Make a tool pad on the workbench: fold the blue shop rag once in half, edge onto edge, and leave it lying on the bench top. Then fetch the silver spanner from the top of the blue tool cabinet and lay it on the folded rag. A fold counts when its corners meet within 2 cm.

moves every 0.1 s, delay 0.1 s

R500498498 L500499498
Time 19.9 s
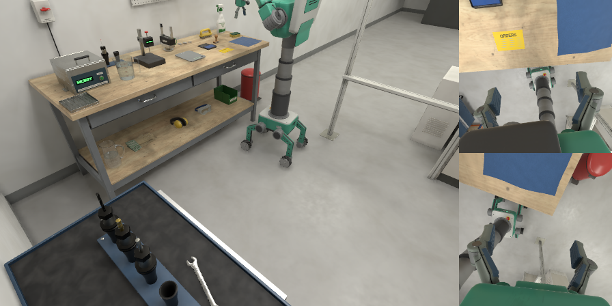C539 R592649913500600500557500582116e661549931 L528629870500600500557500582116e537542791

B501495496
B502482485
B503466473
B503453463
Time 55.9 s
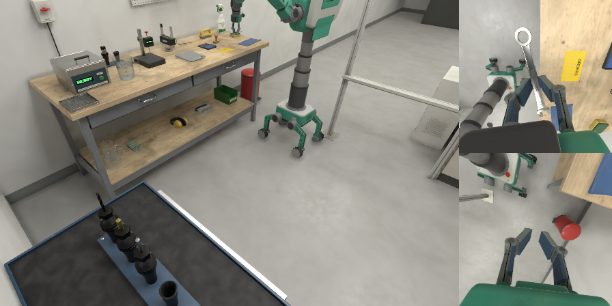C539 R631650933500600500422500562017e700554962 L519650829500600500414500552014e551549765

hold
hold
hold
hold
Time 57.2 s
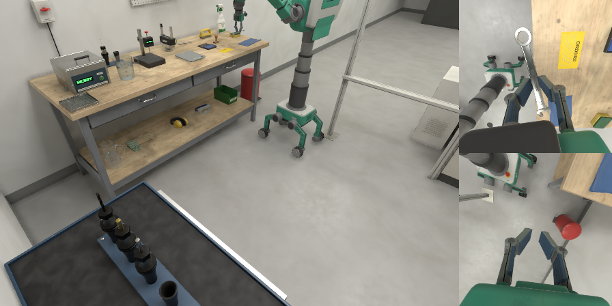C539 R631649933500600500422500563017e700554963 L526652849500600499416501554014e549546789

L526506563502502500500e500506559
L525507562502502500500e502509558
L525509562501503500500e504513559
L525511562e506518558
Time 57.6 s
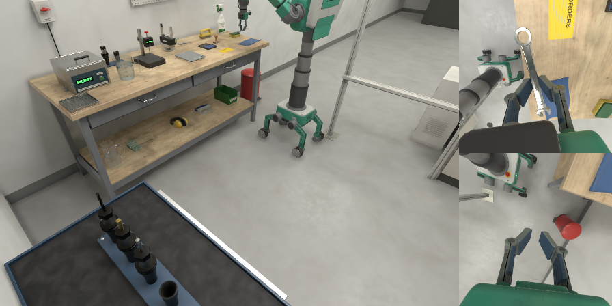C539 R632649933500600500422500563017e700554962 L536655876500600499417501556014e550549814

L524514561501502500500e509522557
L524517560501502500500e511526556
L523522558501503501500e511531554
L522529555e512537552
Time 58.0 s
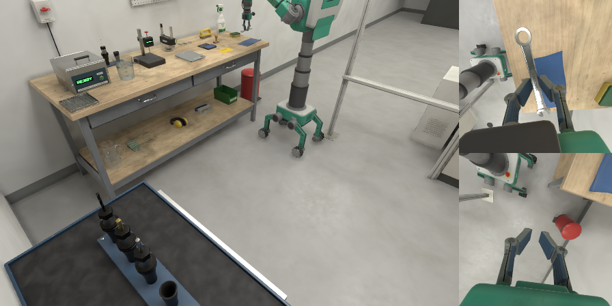C539 R632649933500600500422500563017e700554962 L546663902501600499419501559014e554559837

L518539548
L514546539502501500500
L508545524
L503539510
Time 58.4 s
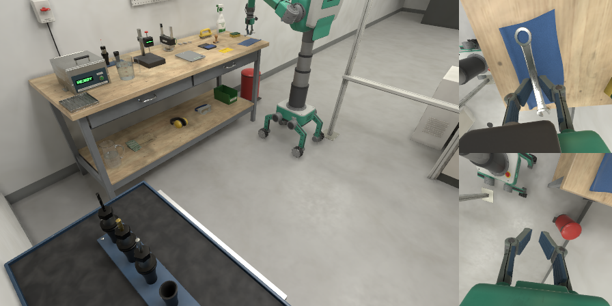C539 R632650934500600500422500562017e700554962 L553680921501600499421501561014e559576854

L499528502e499526511
L499518499e497519505
L499508498
hold
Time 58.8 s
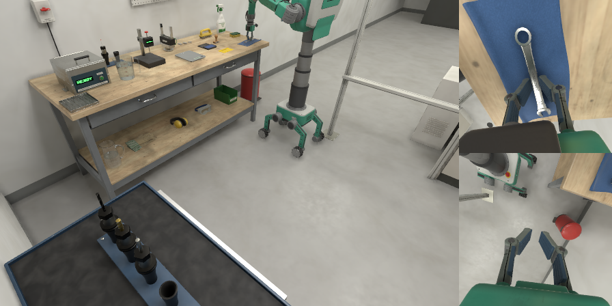C539 R632649933500600500422500563017e700554962 L554692923500600500421500561014e559583857

hold
hold
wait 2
L498498497
hold
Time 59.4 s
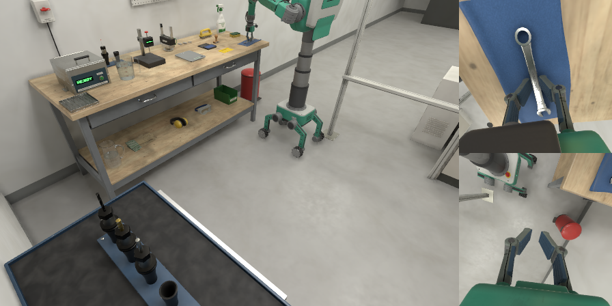C539 R632649933500600500422500563017e700554962 L553692923500600500421500561014e559583857

hold
L500499498
hold
L500498498500500500520
L500498499
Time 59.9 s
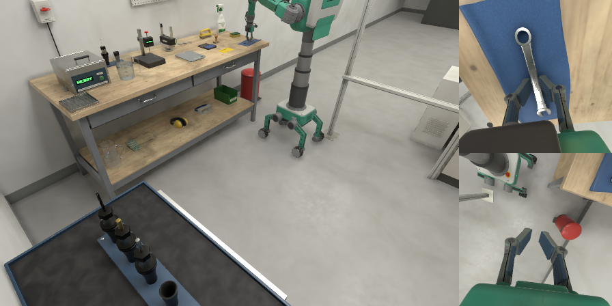C539 R632649933500600500422500563017e700554962 L553692922500600500421500561014e558583857

hold
hold
hold
hold
hold
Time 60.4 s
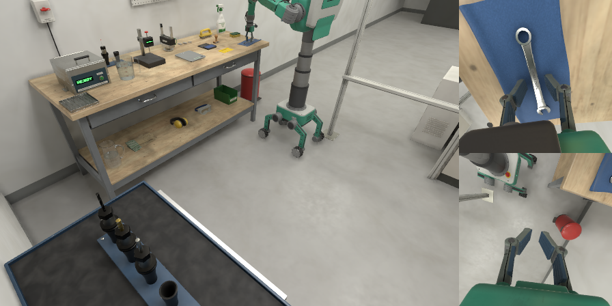C539 R632649933500600500422500563017e700554962 L553692923500600500421500561034e558583857

L501491498
L501479497
L502464495
L504451491e500469485
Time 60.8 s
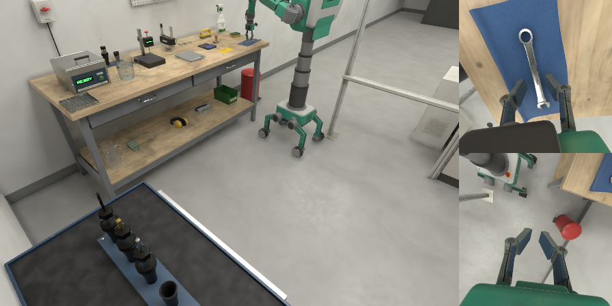C539 R632650933500600500422500563017e700554962 L553685922500600500421500561034e559577855

L507444484e500463479
L509445477e501460474
L511456476e502467477
L509470479e501478482
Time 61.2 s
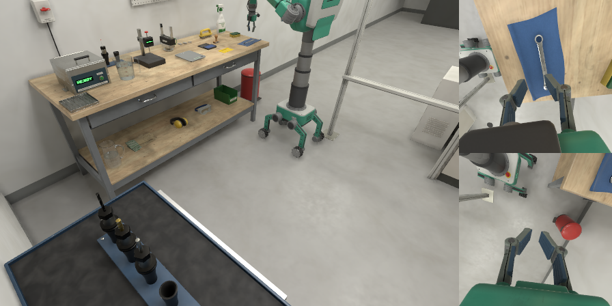C539 R632649933500600500422500562017e700554962 L557663915500600501421499561034e560560844

L506485486
L502494493
hold
hold
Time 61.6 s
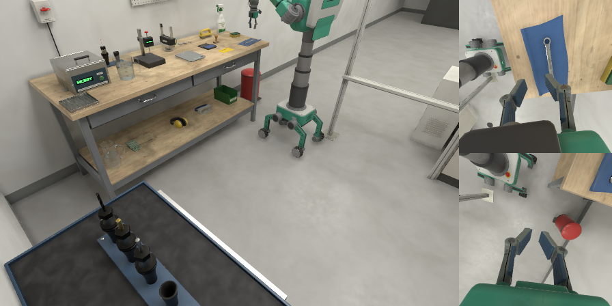C539 R632649933500600500422500563017e700554962 L558660911500600500421500561034e560556841

hold
hold
hold
hold
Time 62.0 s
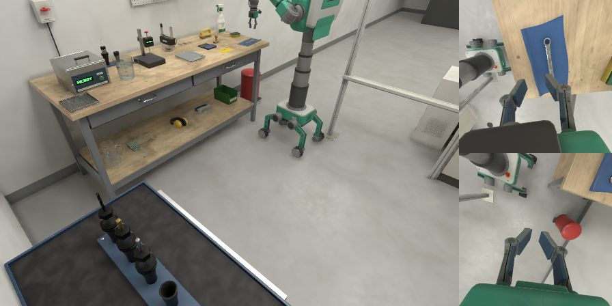C539 R632649933500600500422500563017e700554962 L558660911500600500421500561034e560556841

hold
hold
hold
hold
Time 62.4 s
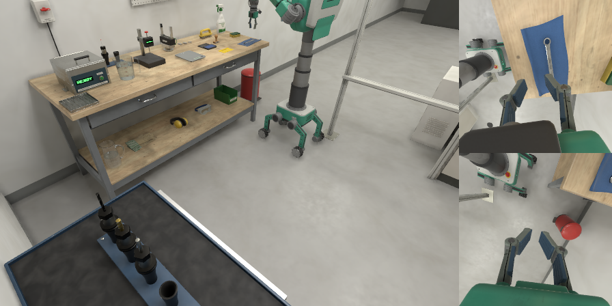C539 R632649933500600500422500563017e700554962 L558660911500600500421500561034e560556841

done
